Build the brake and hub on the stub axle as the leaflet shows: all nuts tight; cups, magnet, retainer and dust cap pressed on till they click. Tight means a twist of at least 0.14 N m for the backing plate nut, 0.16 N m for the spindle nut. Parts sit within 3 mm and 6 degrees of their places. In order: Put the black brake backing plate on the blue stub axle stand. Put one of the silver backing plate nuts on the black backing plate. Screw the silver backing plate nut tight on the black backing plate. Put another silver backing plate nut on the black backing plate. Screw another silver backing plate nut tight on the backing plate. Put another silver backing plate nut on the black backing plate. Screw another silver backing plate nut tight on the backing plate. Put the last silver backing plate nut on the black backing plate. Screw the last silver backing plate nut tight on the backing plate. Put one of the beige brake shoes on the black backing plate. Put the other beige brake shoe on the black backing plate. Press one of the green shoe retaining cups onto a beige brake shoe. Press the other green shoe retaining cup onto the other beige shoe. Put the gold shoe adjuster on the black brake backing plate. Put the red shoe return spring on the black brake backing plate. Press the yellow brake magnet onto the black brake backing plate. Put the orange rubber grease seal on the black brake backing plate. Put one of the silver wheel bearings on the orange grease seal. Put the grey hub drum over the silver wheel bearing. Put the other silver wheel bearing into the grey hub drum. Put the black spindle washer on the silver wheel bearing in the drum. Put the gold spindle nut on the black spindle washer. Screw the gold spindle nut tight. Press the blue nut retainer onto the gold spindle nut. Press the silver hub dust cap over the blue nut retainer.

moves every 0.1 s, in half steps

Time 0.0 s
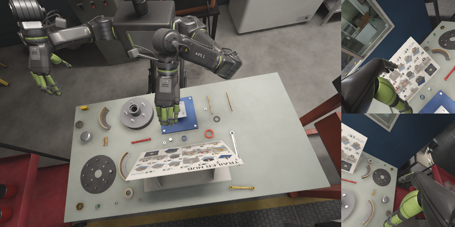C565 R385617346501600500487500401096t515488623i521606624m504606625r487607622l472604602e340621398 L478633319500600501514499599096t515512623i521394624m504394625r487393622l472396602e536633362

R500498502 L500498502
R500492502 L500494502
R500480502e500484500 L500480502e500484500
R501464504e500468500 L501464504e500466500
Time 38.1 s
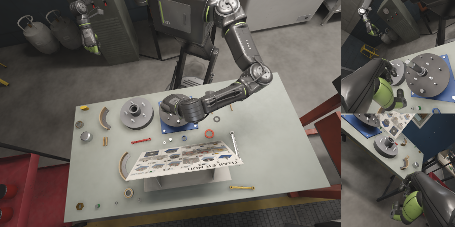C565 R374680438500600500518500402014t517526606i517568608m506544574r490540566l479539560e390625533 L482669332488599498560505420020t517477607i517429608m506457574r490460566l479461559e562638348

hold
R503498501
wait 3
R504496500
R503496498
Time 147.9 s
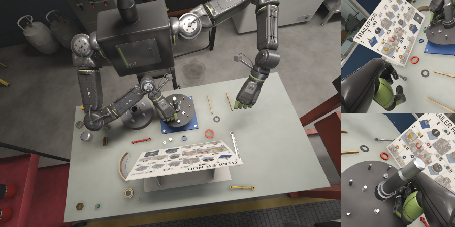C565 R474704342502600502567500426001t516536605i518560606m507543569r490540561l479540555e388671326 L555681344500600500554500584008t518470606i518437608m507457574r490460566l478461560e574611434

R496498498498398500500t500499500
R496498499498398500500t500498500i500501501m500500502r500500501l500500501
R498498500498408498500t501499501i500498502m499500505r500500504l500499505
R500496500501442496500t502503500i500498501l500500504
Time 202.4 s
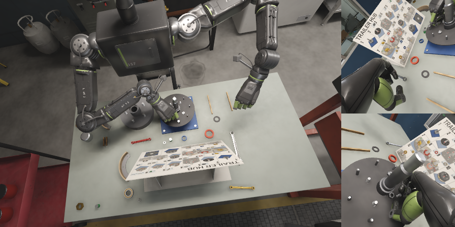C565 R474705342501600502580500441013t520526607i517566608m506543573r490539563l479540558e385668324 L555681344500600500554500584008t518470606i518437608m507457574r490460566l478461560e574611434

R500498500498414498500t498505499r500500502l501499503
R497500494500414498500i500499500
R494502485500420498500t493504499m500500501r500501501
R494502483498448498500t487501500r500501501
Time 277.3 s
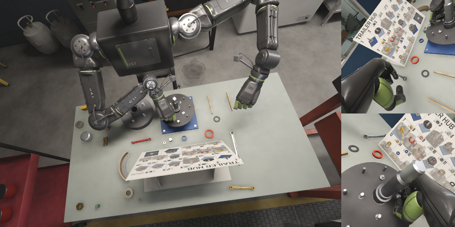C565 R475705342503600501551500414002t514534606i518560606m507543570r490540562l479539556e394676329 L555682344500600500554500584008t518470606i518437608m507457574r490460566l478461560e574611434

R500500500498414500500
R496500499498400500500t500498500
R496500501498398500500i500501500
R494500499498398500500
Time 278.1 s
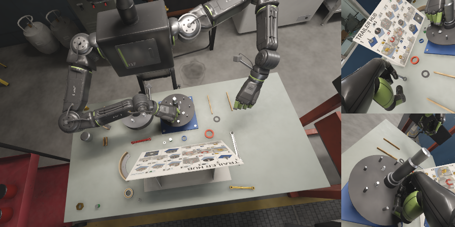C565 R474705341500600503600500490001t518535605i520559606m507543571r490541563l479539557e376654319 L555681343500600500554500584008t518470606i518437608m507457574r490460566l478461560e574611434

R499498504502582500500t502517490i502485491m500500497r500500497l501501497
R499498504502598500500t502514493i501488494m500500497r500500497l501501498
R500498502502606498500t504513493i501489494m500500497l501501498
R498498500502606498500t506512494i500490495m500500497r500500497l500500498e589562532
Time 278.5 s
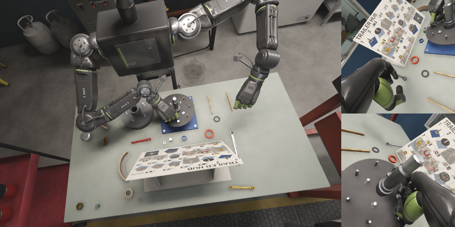C565 R474704341502600503569501428001t512535607i519559607m507543567r491541560l479540554e385669325 L555681344500600500554500584008t518470606i518437608m507457574r490460566l478461560e574611434

R496502499500594500500t506508495i501494496m500500499r500500499l500500499
R499500504498554500500t501502499i500499500m500500501r500500501l500500501
R503500504498504500500t499499500i500503501m500500502
R504500502498452500500t499496501i500504501
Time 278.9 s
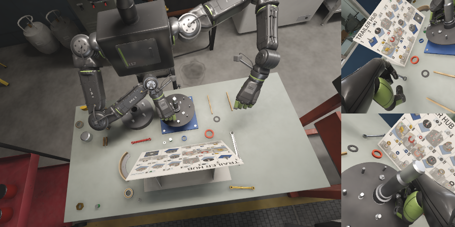C565 R474704342503600501550500413002t513534606i519560607m507543568r491541560l479540555e395675329 L555681344500600500554500584008t518470606i518437608m507457574r490460566l478461560e574611434

R500500500498416500500
R496500498498402500500t500498500e419434467
R496498499498398500500
R494500497498400500500t496499499
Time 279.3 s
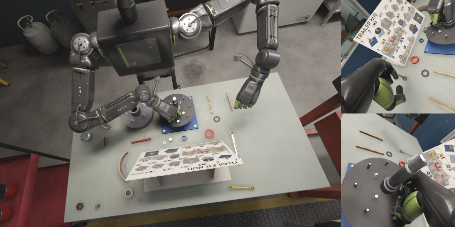C565 R475705342499600503595501468005t517532607i519562608m507543568r491541561l479540555e381662322 L556681344500600500554500584008t518470606i518437608m507457574r490460566l478461560e574611434

R493502495499412496500t494499499
R497498496501450496500t495499499
Rt501499500i500501500m500500502r500500502l500500501
R499496504500498498500t504499501i499501500m500500504l500499503
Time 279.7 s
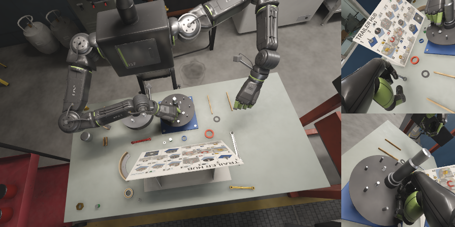C565 R474705341500600503600500498007t512531606i519563608m507543570r491541562l479540555e377654318 L555681343500600500554500584008t518470606i518437608m507457574r490460566l478461560e574611434

Rt505499501m500500504r499500503l500498503
R498498502t504500500m500500503l500499503
R498500500500496500500t502500500i499500500r500500502
R496500499500490500500m500500501r500500502
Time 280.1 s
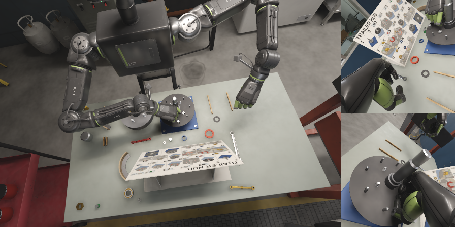C565 R474705341500600503600500500007t517531606i518563608m507543573r490540565l478539559e377654319 L555681344500600500554500584008t518470606i518437608m507457574r490460566l478461560e574611434

R498498502500486500500t501505500i500495500r500500502
hold
Ri501495500
Rt500498499i500495500
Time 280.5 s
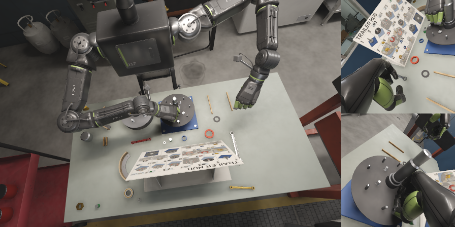C565 R474705341500600503600500505002t517533607i518559608m507543574r490540566l478539559e377652318 L555681344500600500554500584008t518470606i518437608m507457574r490460566l478461560e574611434

Rt500500499i500498499
Rt501510494i502491494m500500499r500500498l501500499
Rt502517491i503485490m500500497r500500497l501500497
Rt502514493i503488493
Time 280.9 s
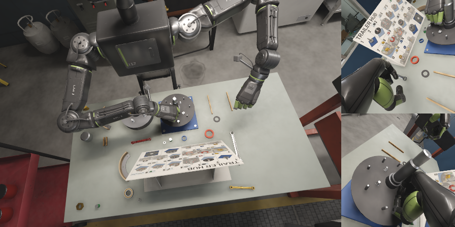C565 R475705341500600503600500505002t518533606i519558608m507543572r490540564l479539557e377652318 L555681344500600500554500584008t518470606i518437608m507457574r490460566l478461560e574611434

Rt502511494i502489494m500500497r500500497l501500497
Rt502514492i503487492m500500497r500500497
Rm500500497l501501498
Rt502518490i504483490m500500497r500500497l500500498
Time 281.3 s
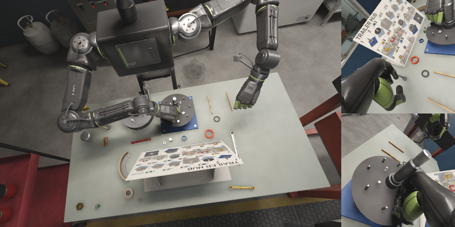C565 R474705341500600503600500505002t517534606i518558608m507543568r490540561l479540554e377652318 L555681344500600500554500584008t518470606i518437608m507457574r490460566l478461560e574611434

R498498502500504500500t502520488i504482488m500500497l500500498
R498498502500518500500t503521487i505480487m500500497r500501497l500500498
R498500502500532500500t503524484i505479484m500500497l500501498
R498498500500538498500i505478484m500501498r500501498
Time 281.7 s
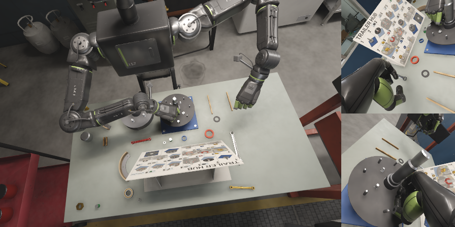C565 R475705342500600503599500489001t516534607i519557608m507543564r490541558l479540552e377655319 L555681344500600500554500584008t518470606i518437608m507457574r490460566l478461560e574611434

R496498499500538498500r500501498l500501499
R496500499500530500500m500501499l500501499e509518505
R496500499500520500500
R496500499500510500500t507524484m500501499r499502499l500501500
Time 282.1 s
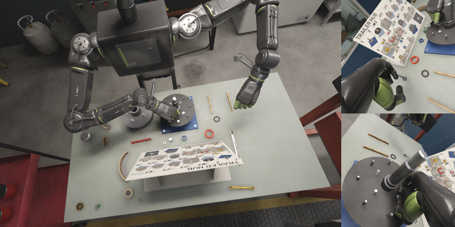C565 R475705342502600503595499470001t514534607i519557608m507545563r490542556l478541551e378659321 L555681344500600500554500584008t518470606i518437608m507457574r490460566l478461560e574611434

Rt505516490i503485490r500501500
R496498498t501504498i500496498m500500501r500499500
R496496498t500498500i500501500m500499501l500499500
R496496498t500496501i500503500
R498496500500490500500t500493501i500507499m500499501r500500501l500499501
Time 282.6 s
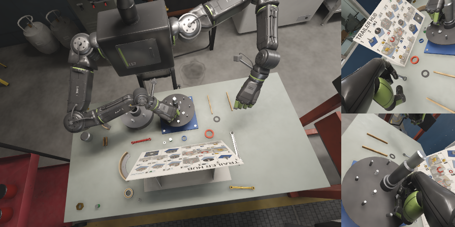C565 R474704341501600503595499469003t514533607i519558608m507544563r490541556l478541551e378660321 L555681344500600500554500584008t518470606i518437608m507457574r490460566l478461560e574611434

R498500504500460500500t502496500m500499505r500499502l500500503
R499502504498444500500i499504500m500499507r500499506l501499503
R500498500498462498500t502501499r500499504l501499505
Rm499500505
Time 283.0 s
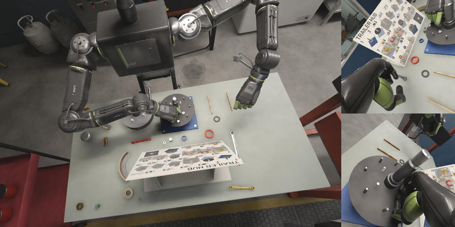C565 R475705341501600503600499498009t516529607i518565608m507543570r490540561l478540555e377653318 L555681344500600500554500584008t518470606i518437608m507457574r490460566l478461560e574611434

Rt501501500m499501504r500501504l500500503
Rr500500504
R498498502500506500500i500499500r500500502l500500502
R498500502502526502500r500500502
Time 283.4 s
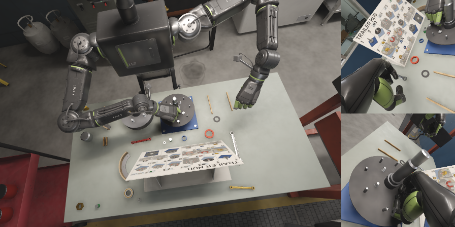C565 R474705341501600503600499497009t517530607i517565608m506544574r490540565l478540558e376654318 L555681344500600500554500584008t518470606i518437608m507457574r490460566l478461560e574611434

R498500502502536500500t501505500i501494500l501499502
R498498502500524500500
R498498502i500494500
Rt500499500i501494500
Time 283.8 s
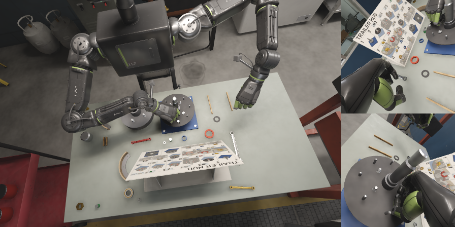C565 R474705341501600503598500479003t518533607i518559608m506544574r490540566l479539560e377657320 L555681344500600500554500584008t518470606i518437608m507457574r490460566l478461560e574611434

Rt500497499i501494499
Rt500503497i501494496l500500499
Rt501514492i502487490m500500497r500500497l500500498
Rt503522488i505481485l501500497
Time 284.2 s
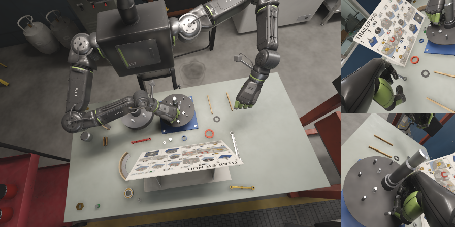C565 R475705341500600503598500480002t518533606i520557608m506544573r491540565l479539559e377657320 L555681344500600500554500584008t518470606i518437608m507457574r490460566l478461560e574611434

Rt503522487i504479484m500500497r500500497
Rt503523486i503477483m500500497r499500497l501500497
Rm500500497
Rt504523485i505477482m500500497r500500497l500500498
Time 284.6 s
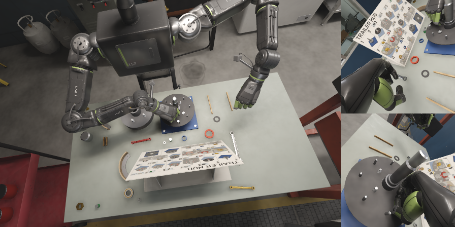C565 R475704341501600503598500480001t517534606i519557609m506544569r490540561l479539555e377657320 L555681344500600500554500584008t518470606i518437608m507457574r490460566l478461560e574611434

R496500499500508500500m501500497r500501497l500500498
R496500499500528500500
R496500499500548500500m500500497r500501497l500501498e519532510
R496500499500558498500
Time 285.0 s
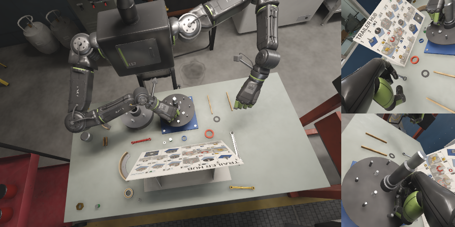C565 R475704342501600503593500462001t515534607i519557609m507544565r490541558l479539553e379661321 L555681344500600500554500584008t518470606i518437608m507457574r490460566l478461560e574611434

R496500498500554500500
R496500498502544500500t508523484m500501498r499501499l500501499
R495502495500532500500
R495502495500518500500
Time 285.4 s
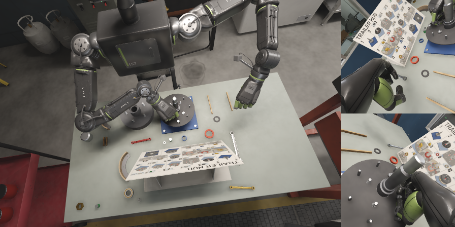C565 R475704342503600502576499435001t511535607i519557610m506545563r490542557l478541552e385668324 L555681344500600500554500584008t518470606i518437608m507457574r490460566l478461560e574611434

R495500495t507516491i502483489
Rt502504498i500496498m500500501
R495498495t500498500i500502500
Rt499496500i499504500
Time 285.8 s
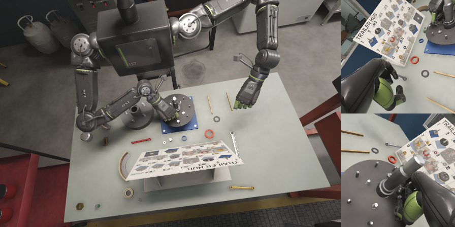C565 R475704342503600502575499433002t512534607i519558610m506545563r490542557l478541552e385668324 L555681344500600500554500584008t518470606i518437608m507457574r490460566l478461560e574611434

R496498498500488500500t499493500i499508499m500499501r500499501l500499501
R496500499498452502500t502492501m500499505r500500502l501498503e470464484
R494502501498420500500t503493500i499503499m500500506r500499506l501499505
R490504501498404500500t501494499i499500499m500500506
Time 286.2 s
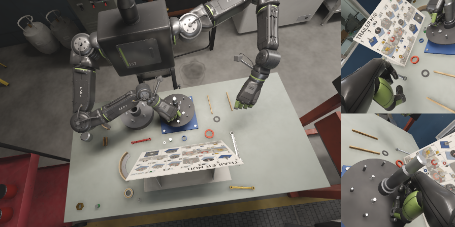C565 R476704342500600502591501459009t519530607i518565609m506544568r490541559l479539554e381662321 L556681344500600500554500584008t518470606i518437608m507457574r490460566l478461560e574611434

R490502499498414498500t499494499m500500506r500500503l500499503
R496496498501450494500t500499500r500500502l500500502
Rt500504500m500500502r500500502
Rm500500501r500500502l501500502
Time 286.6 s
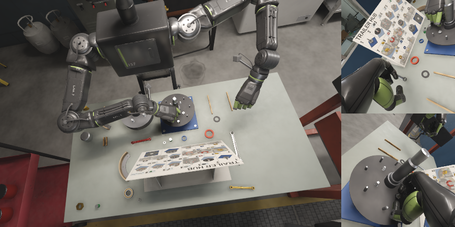C565 R474705341500600503600500498012t518527606i518565608m506544573r490541564l478539558e377653318 L555681343500600500554500584008t518470606i518437608m507457574r490460566l478461560e574611434

Rr500500502
hold
Rt500501500i500499500m500500501
Ri500498499
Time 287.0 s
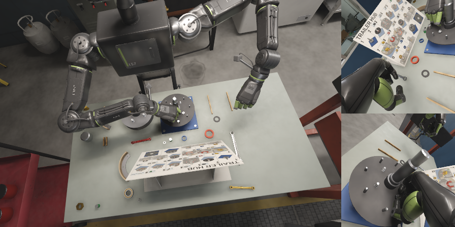C565 R475705341500600503600500498009t517530606i518564608m506544574r490541565l479538559e377653318 L555681344500600500554500584008t518470606i518437608m507457574r490460566l478461560e574611434

Ri500499500
R498496504
R498494504
R498486502
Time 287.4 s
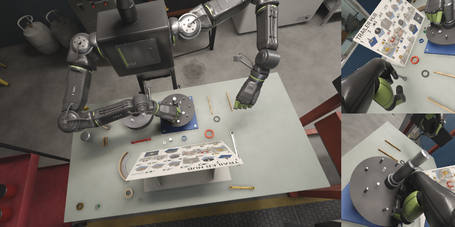C565 R474704341501600503600500498008t517530606i518564608m506544574r490541565l479538559e377653318 L555681344500600500554500584008t518470606i518437608m507457574r490460566l478461560e574611434

R498474502
R498468502
R498466502
R498456502e506466489
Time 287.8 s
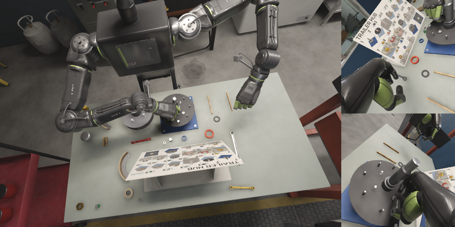C565 R474698341501600503600499498008t517530606i518564608m506544574r490541565l479538559e377650317 L555681344500600500554500584008t518470606i518437608m507457574r490460566l478461560e574611434

R498442502
R498420502
R498400502
R498394502
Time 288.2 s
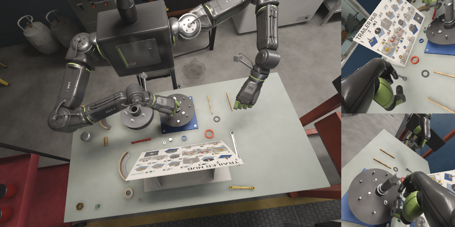C565 R474682341501600503600499498008t517530606i518564608m506544574r490541565l479538559e378639314 L555681344500600500554500584008t518470606i518437608m507457574r490460566l478461560e574611434

R498398504
R498416504
R498438502500498500500
R496462501
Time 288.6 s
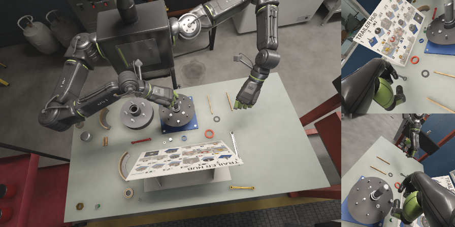C565 R474664342501600503600499498008t517530606i518564608m506544574r490541565l479538559e379628313 L555681344500600500554500584008t518470606i518437608m507457574r490460566l478461560e574611434

hold
hold
hold
hold
hold
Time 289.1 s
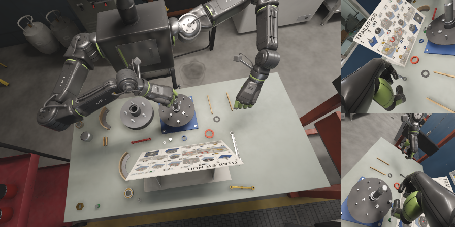C565 R474662342501600503600500499008t517530606i518564608m506544574r490541565l479538559e379627313 L555681344500600500554500584008t518470606i518437608m507457574r490460566l478461560e574611434

B499500504
R498498502 B499499512
B498497523
B497496534
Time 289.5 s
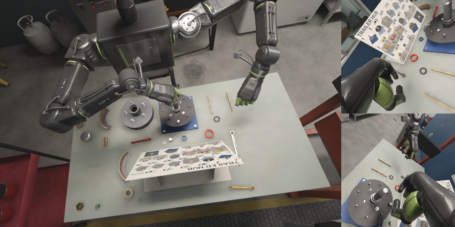C565 R477662343500600503600500503008t517530606i518564608m506544574r490541565l479538559e382627311 L558682349500600500550500587008t518470606i518437608m507457574r490460566l478461560e572611439

B496495544
B496493553
B495492561
B495492568
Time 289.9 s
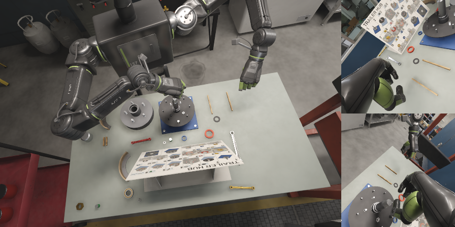C565 R484662351500600503598500520008t517530606i518564608m506544574r490541565l479538559e394627304 L562681371500600500534500594008t518470606i518437608m507457574r490460566l478461560e563611460

B495491573
B494490577
B494490579
B494491579
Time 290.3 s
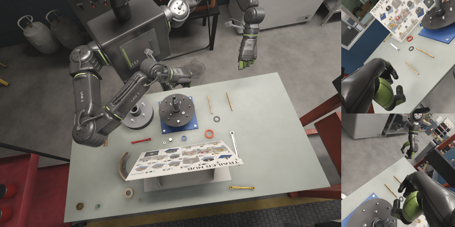C565 R492662363499600503591500542008t517530606i518564608m506544574r490541565l479538559e415627297 L564681400500600500512500599008t518470606i518437608m507457574r490460566l478461560e544611487

R497498501 B494491578
B494491576
B494491572
B495492565
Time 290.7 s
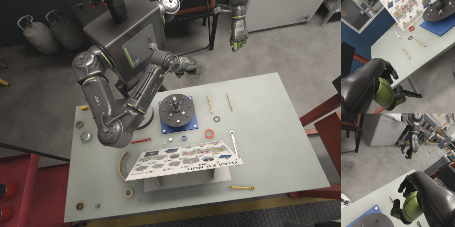C565 R497662377498600503579500561008t517530606i518564608m506544574r490541565l479538559e437627295 L558681429500600500489500599008t518470606i518437608m507457574r490460566l478461560e519611509

B495493558
B496494550
B497495540
B498496530
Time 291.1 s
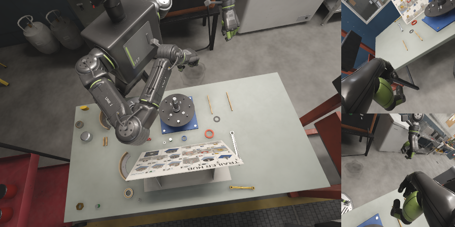C565 R498662385498600502570500572008t517530606i518564608m506544574r490541565l479538559e452627296 L552681446500600500475500597008t518470606i518437608m507457574r490460566l478461560e500611520

B498498519
B499499509
hold
hold
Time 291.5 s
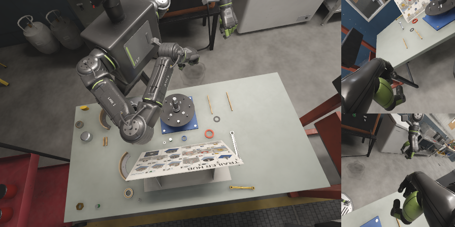C565 R498662387498600502568500573008t517530606i518564608m506544574r490541565l479538559e455627297 L550681449500600500473500596008t518470606i518437608m507457574r490460566l478461560e495611523

hold
hold
hold
hold
R495466496
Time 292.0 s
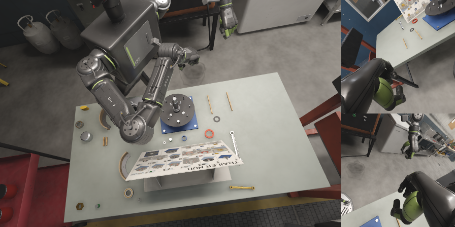C565 R498662387498600502568500573008t517530606i518564608m506544574r490541565l479538559e455627297 L550681448500600500473500596008t518470606i518437608m507457574r490460566l478461560e495611523

R492434488500502500500t500497500i500503500
R481418462500504500500
R467420431500506500500
R453444404500506500500
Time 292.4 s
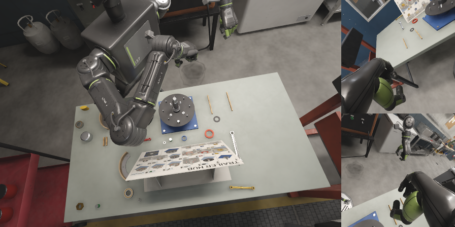C565 R495647379498600503570499571012t517527606i518567608m506544574r490541565l479538559e448619292 L551681449500600500473500596008t518470606i518437608m507457574r490460566l478461560e495611523

R445476389500506500500
R443494382498508501500
R444500381498508501500e367518463
R445500382498508501500
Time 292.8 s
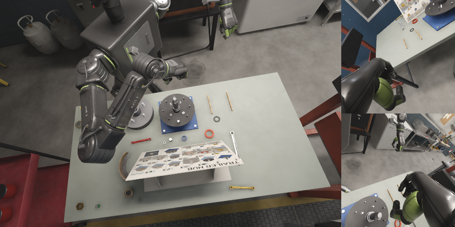C565 R484643354499600503574499567013t517527606i518567608m506544574r490541565l479538559e422623282 L550681448500600500473500596008t518470606i518437608m507457574r490460566l478461560e495611523

R444500383498506501500
R443500382498506501500
R444502381498508501500
R444502381498508501500
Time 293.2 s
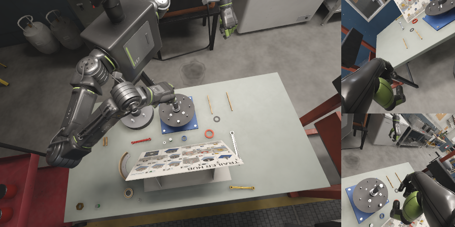C565 R473643329499600503577499564013t517527606i518567608m506544574r490541565l479538559e394627281 L550681448500600500473500596008t518470606i518437608m507457574r490460566l478461560e495611523

R444500381498508501500
R445500382499506503500
R444500381498506504500
R445500382497508502500
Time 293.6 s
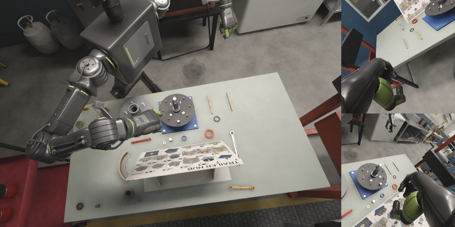C565 R461643303499600503580499560013t517527606i518567608m506544574r490541565l479538559e377627285 L550681448500600500473500596008t518470606i518437608m507457574r490460566l478461560e495611523

R445500382498508501500
R445500382498508501500
R447500384498508501500
R447500384498506501500
